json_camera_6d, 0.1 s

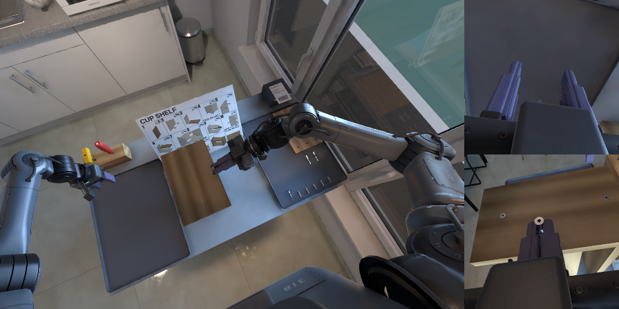R -48 42 622, -82 49 29, -40 -86 30, 6. L -510 110 798, 3 32 95, 91 -41 10, 47. Base. Camera 964, 0 -33 -94
{"right": {"position": [-0.048, 0.042, 0.622], "rotation": [-0.398, -0.132, -0.908, -0.405, -0.863, 0.303], "gripper": 0.006}, "left": {"position": [-0.510, 0.110, 0.798], "rotation": [-0.421, -0.856, 0.301, 0.907, -0.409, 0.105], "gripper": 0.047}, "base": [0.000, 0.000, 0.000]}

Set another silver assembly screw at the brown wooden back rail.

{"right": {"position": [-0.049, 0.045, 0.627], "rotation": [-0.401, -0.131, -0.907, -0.403, -0.863, 0.303], "gripper": 0.005}, "left": {"position": [-0.510, 0.110, 0.798], "rotation": [-0.421, -0.856, 0.301, 0.907, -0.409, 0.104], "gripper": 0.047}, "base": [0.000, 0.000, 0.000]}
